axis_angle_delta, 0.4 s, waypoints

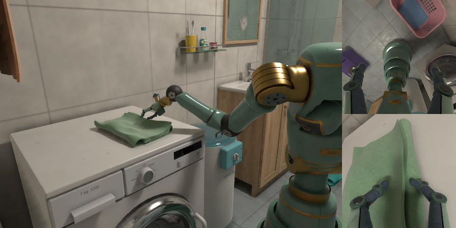R -242 -582 889, -21 -75 -63, -68 58 -46, 28, tips 0 -19 97, 0 19 97. L 357 -4 1022, 0 0 -100, 0 -100 0, 83, tips 0 50 96, 0 -49 97. Camera 711 -394 1204, -95 -8 -30, -7 100 -3

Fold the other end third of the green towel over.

right position: 0.3 -0.3 -0.7; rotation: 0.14 0.20 -0.97 0.2; gripper: 1.8; thumb: 0.0 0.6 -0.1; index: 0.0 -0.7 -0.1
left rotation: -0.72 -0.69 -0.07 0.1
